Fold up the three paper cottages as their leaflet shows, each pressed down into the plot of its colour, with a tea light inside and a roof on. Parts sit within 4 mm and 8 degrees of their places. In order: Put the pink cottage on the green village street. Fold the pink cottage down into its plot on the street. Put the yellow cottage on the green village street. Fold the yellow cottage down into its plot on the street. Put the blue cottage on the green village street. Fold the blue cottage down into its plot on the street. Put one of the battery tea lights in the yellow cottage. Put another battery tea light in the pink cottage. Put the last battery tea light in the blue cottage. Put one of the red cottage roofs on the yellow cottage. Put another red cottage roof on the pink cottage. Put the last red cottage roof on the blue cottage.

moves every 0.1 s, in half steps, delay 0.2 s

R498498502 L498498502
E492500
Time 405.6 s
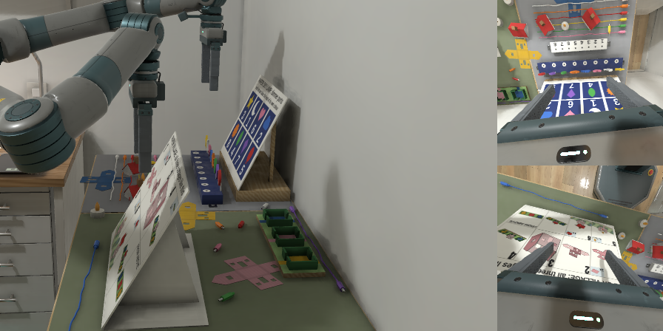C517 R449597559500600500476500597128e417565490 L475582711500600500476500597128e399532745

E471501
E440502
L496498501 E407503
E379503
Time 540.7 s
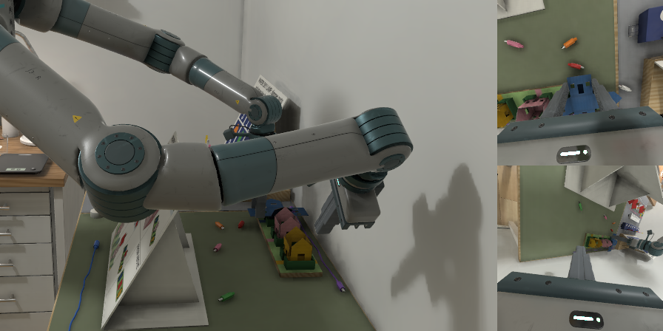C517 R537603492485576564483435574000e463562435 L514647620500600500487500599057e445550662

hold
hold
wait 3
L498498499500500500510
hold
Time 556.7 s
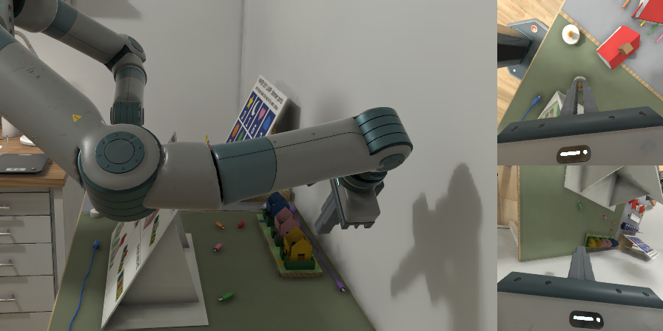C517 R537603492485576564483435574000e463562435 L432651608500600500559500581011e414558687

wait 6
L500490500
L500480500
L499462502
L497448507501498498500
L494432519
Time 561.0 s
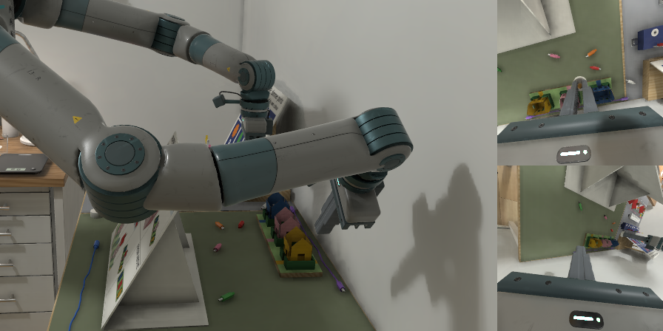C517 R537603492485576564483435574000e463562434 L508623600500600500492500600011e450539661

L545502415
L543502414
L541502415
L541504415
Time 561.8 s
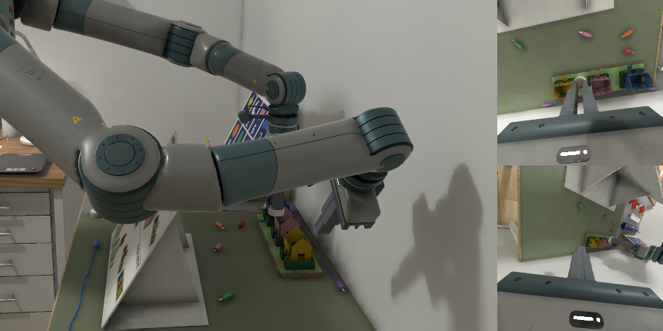C517 R537603492485576564483435574000e463562434 L523625573500600501487499599011e463541630

L542522464
L535524485
L526520496
L514512502
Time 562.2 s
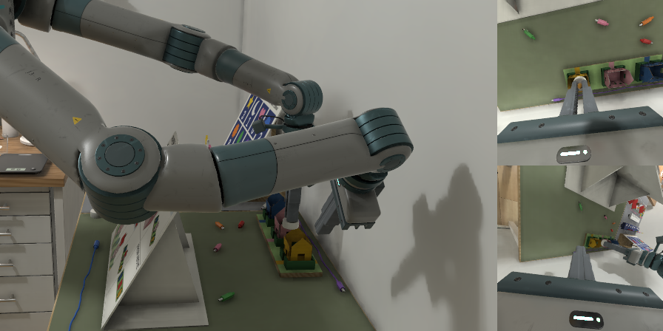C517 R537603492485576564483435574000e463562434 L531628562499600501487499599011e465542614

hold
hold
hold
L497498501
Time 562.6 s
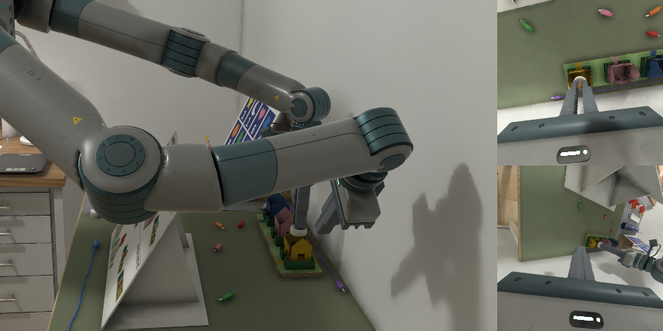C517 R537603492485576564483435574000e463562434 L535631561500600501487499599011e465544608

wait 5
L494496504
hold
hold
L497496503
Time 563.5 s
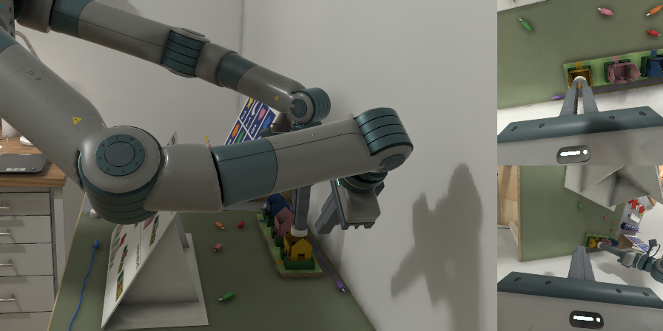C517 R537603492485576564483435574000e463562434 L535631561500600501487499599011e465544608

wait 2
L497500503
L497504503
L497510503
L497516503
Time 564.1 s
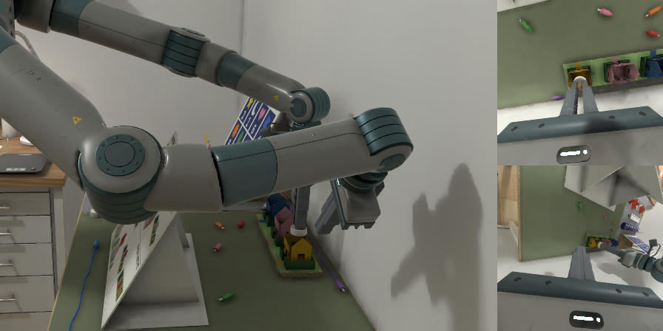C517 R537603492485576564483435574000e463562434 L535631562500600501487499599011e465544609

L497522503498500499500
L497526503
L497528503
L497530503
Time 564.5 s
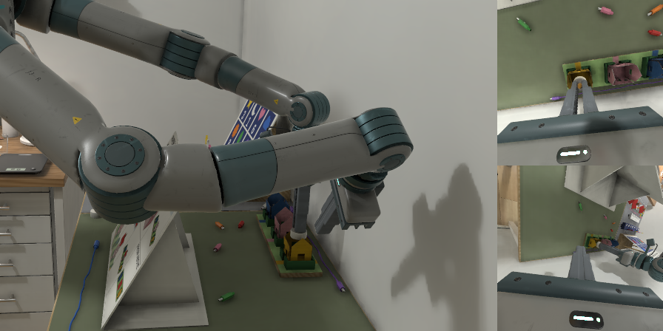C517 R537603492485576564483435574000e463562434 L535633562500600500487500599011e465545608

L497530501
L496528500
L497526501
L497526501
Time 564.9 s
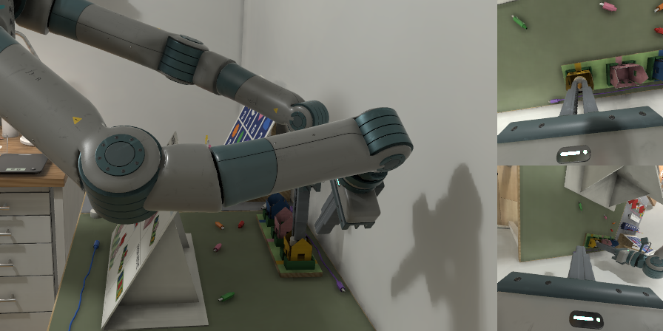C517 R537603492485576564483435574000e463562434 L535639562500600500487500599011e464548606

L497524503
L495522502
L495516502
L495510502
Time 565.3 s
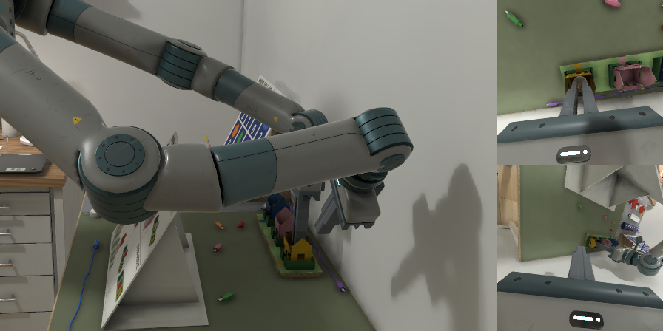C517 R537603492485576564483435574000e463562434 L535643562500600500487500599011e463550603

hold
L496500500
hold
hold
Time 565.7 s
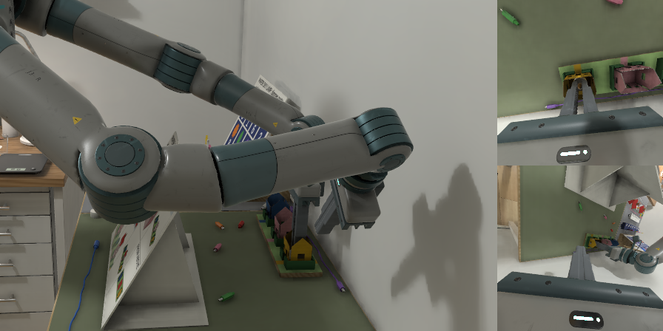C517 R537603492485576564483435574000e463562434 L535646562500600500487500599011e463552601

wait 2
L497498503
hold
L497500503
hold
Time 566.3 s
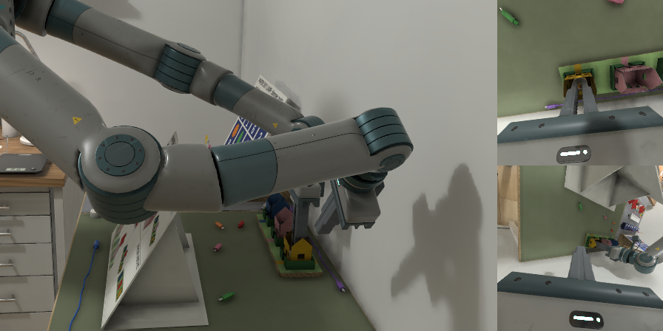C517 R537603492485576564483435574000e463562434 L535646562500600500487500599011e463552601

L497500503
L497500503
L495502502
L495502502
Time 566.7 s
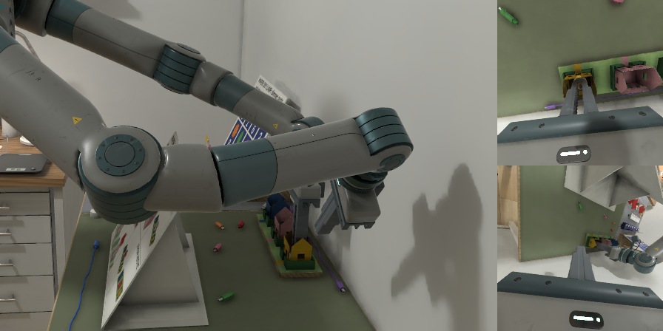C517 R537603492485576564483435574000e463562434 L535647562500600500487500599011e463552600

L495502502
L495502502
L495504502
hold
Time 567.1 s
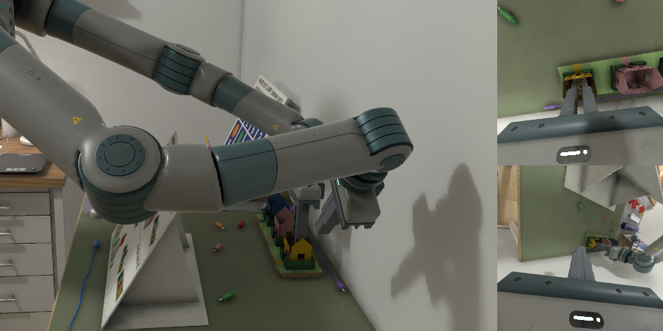C517 R537603492485576564483435574000e463562434 L535647562500600500487500599011e463552600

hold
hold
hold
L495496502
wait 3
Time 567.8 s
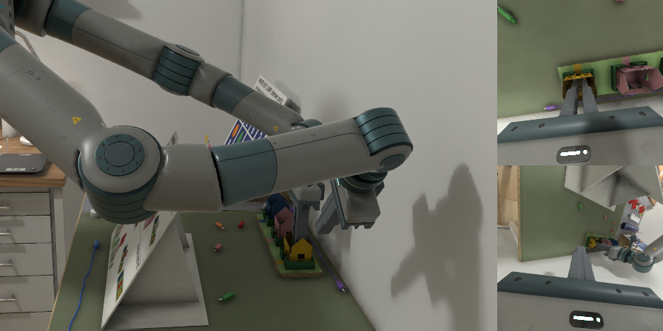C517 R537603492485576564483435574000e463562434 L535648562500600500487500599011e462553599

hold
hold
L495498502500500500508
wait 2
L495496502
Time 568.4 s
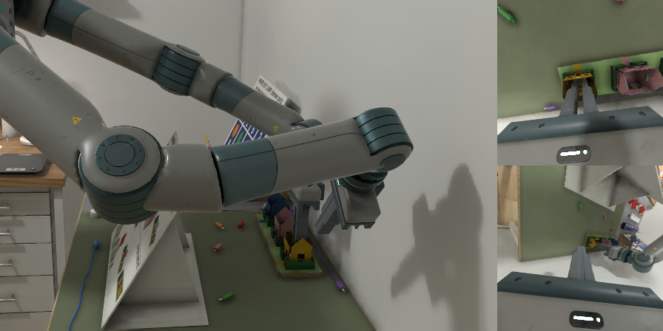C517 R537603492485576564483435574000e463562434 L535648562500600500487500599011e462553599

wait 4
L495492502
L495488502
L497480503
L497474503
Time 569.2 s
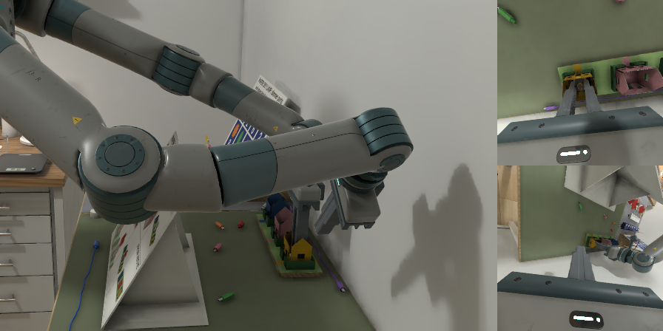C517 R537603492485576564483435574000e463562434 L535648562500600500487500599019e462553599

L497466503
L495458502
L495452502
L495448502
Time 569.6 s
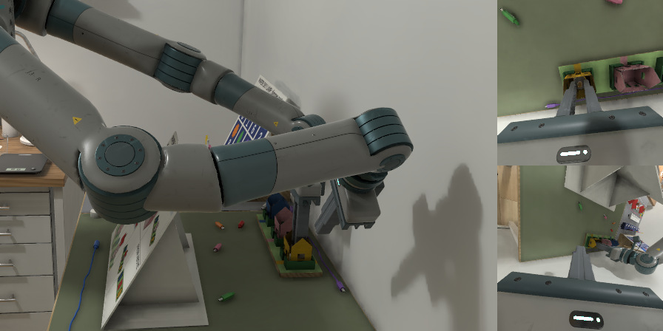C517 R537603492485576564483435574000e463562434 L535645562500600500487500599019e463551602

L497444503
L496442500
L494448499
L494456499
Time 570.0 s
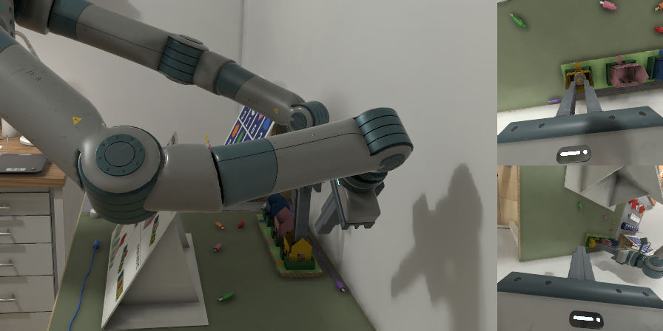C517 R537603492485576564483435574000e463562434 L535637562501600500487500599019e465547606

L496470500
hold
hold
hold
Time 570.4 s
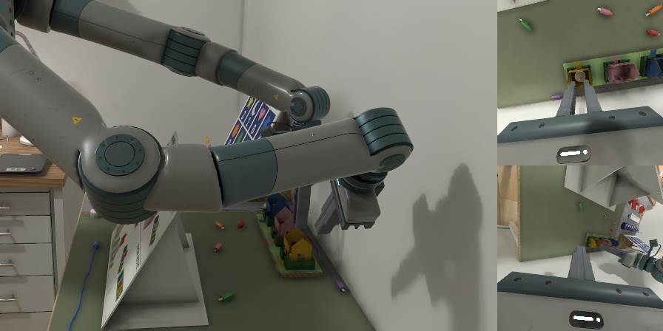C517 R537603492485576564483435574000e463562434 L535630562501600500487500599019e466543609

hold
L489494511
L482492523
L472488540
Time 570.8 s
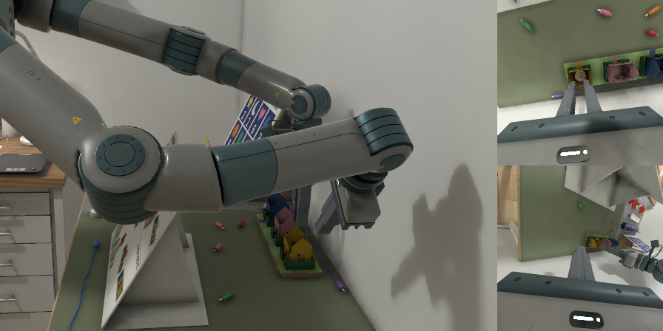C517 R537603492485576564483435574000e463562434 L535629562500600500487500599019e466543609

L463486556500500500505
L450482570
L441480581500500500497
L435478585
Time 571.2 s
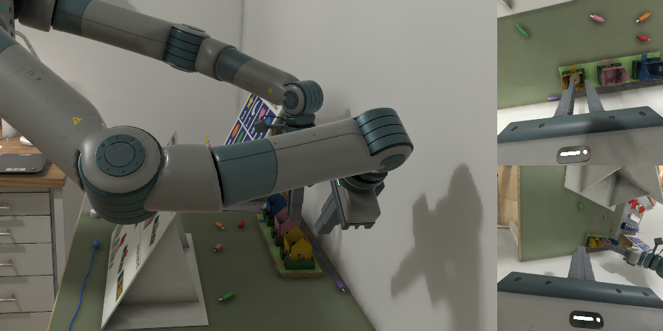C517 R537603492485576564483434574000e463562434 L531628568501600500487500599024e465542618

L435478585499500502500
L432480586
L432482588
L432488593
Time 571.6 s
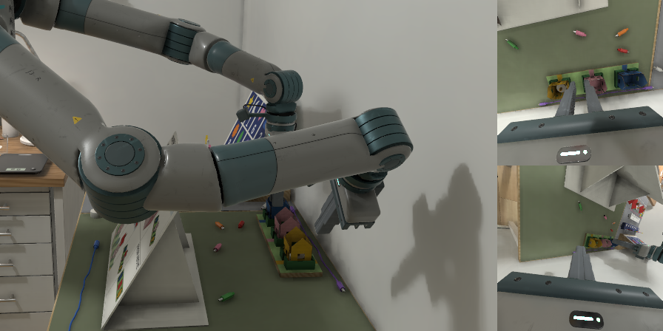C517 R537603492485576564483434574000e463562434 L521624581501600500487500599021e461540637

L433494595499500502504
L435496596
L437496595
L443496593
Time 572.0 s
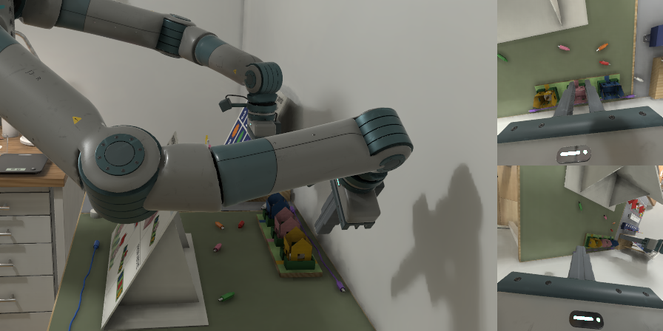C517 R537603492485576564483434574000e463562434 L512623594501600500487500599025e453539655

L443498593
L443498593
L440496594499500502503
L439496596
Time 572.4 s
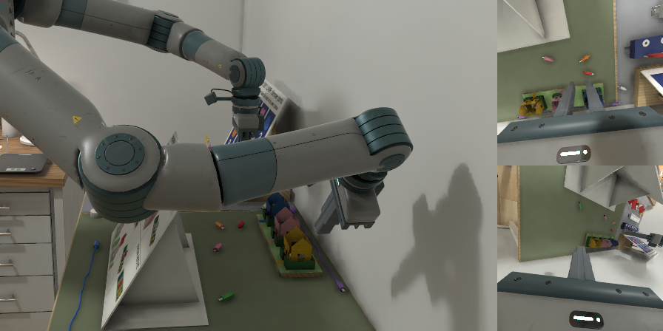C517 R537603492485576564483434574000e463562434 L502622611501600500487500599025e444538669

L436496592
L430500577
L421502557502500501503
L408506532502500501503
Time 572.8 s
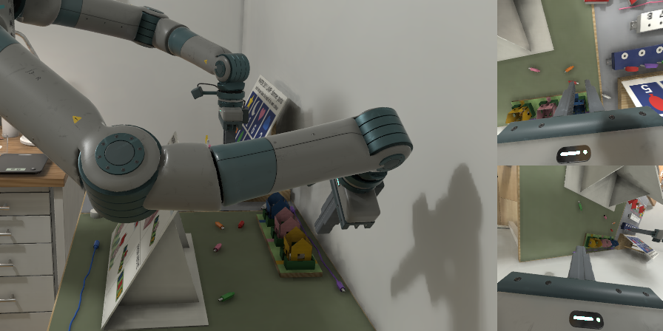C517 R536602492485576564483435574000e463562434 L492622626500600499487501599025e432536682

L399506513
L391508501
L390508498
L390508498
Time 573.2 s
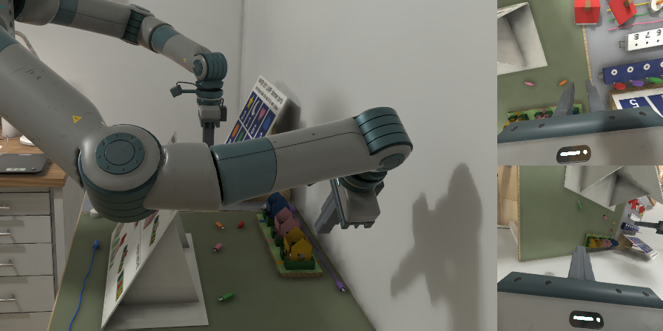C517 R536602492485576564483435574000e463562435 L477623632501600500487500599028e421536691

L390508498
L388510498
L385510494
L385516490
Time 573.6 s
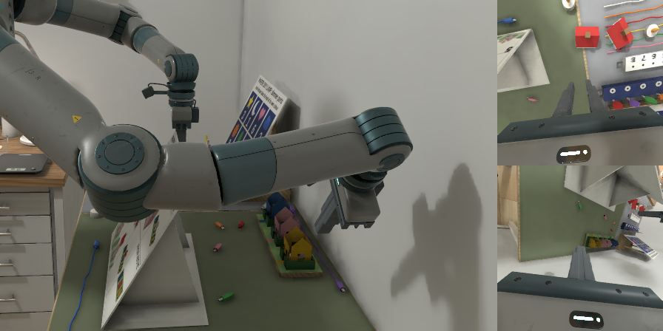C517 R536602492485576564483435574000e463562435 L462625631501600500487500599028e411537697

L388520487e454508517
L392524484
L393524485
L392528484
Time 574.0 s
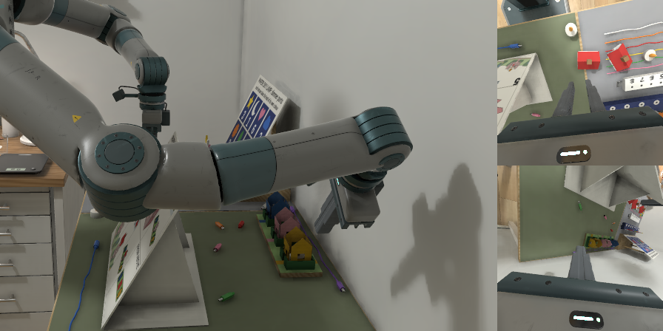C517 R536602493485576564483435574000e463562435 L444627630500600500487500599028e401538701

L392530484
L396534484
L402538484
L417546486
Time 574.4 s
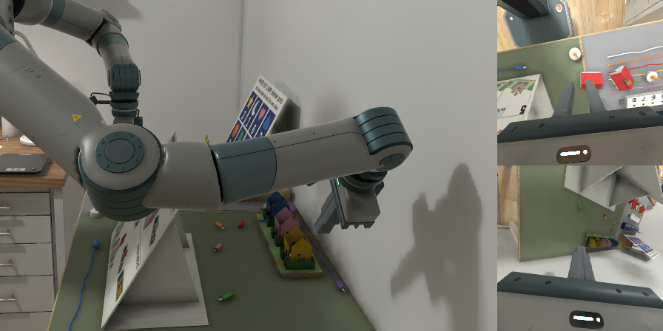C517 R536602493485576564483435574000e463562435 L424633627500600500487500599028e394541703

L432550491
L452544495
L467534497
L481520498
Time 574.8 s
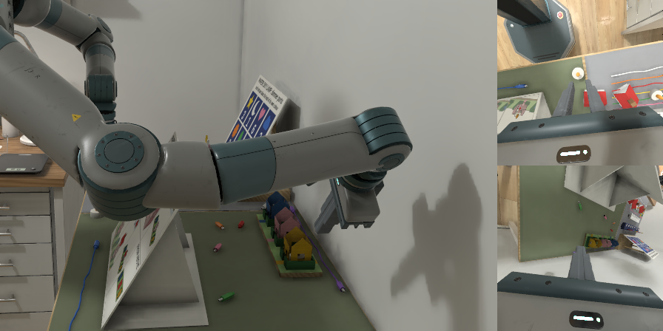C517 R536602493485576564483435574000e463562435 L412640625500600500487500599028e388546703

hold
hold
hold
hold
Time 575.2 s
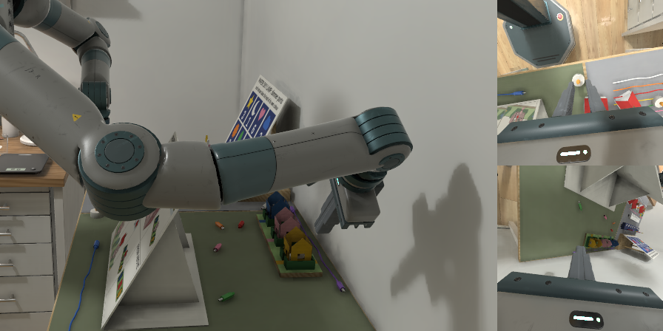C517 R536602493485576564483435574000e463562435 L409644625500600500487500599028e386549702

hold
L498500499
L499500497
hold
L499500497
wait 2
L501502498
